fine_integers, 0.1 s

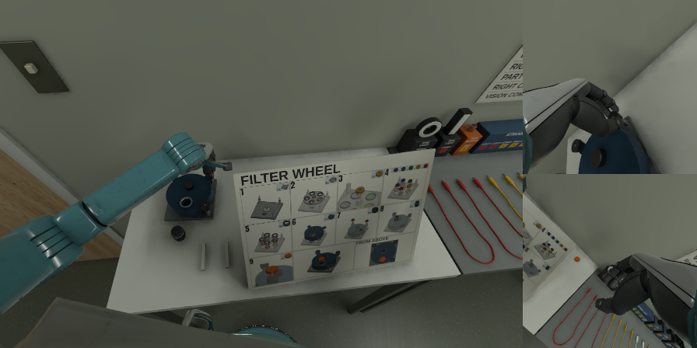R 468 -439 343, 0 0 -100, 92 39 0, 34, tips 15 22 125, 24 72 125, 6 71 125. L 526 243 67, 0 0 -100, -96 -27 0, 14, tips 20 -32 124, 25 -60 125, 6 -61 125. Base. Head 10 52. Camera 121 13 621, 60 11 -79, 18 -98 0
46776,-43887,34283,-17394,-26152,-64,3448,1524,2196,12461,2418,7169,12549,612,7120,12521,52567,24349,6730,-25034,18935,-56,1366,2014,-3170,12380,2496,-5960,12504,611,-6113,12482,0,0,0,1806,9094

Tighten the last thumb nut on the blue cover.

46752,-43835,34314,-17398,-26156,-56,3452,1540,2213,12425,2378,7162,12516,622,7097,12521,52567,24349,6730,-25034,18935,-56,30,908,-6257,10983,2112,-4325,11829,558,-4650,11785,9,-9,1,1802,9094
